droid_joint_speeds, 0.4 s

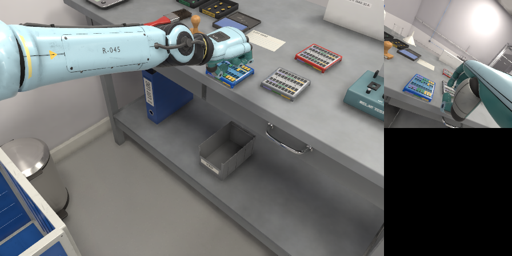R joints -91 -7 41 76 -27 8 33, 234 774 99, -2 44 -90, 11 89 43, 8, tips 21 37 128, 21 75 129, 8 52 88, -11 48 78, -25 47 71. Camera 669 186 594, -50 51 -70, 72 70 0

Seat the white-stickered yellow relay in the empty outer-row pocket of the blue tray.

done
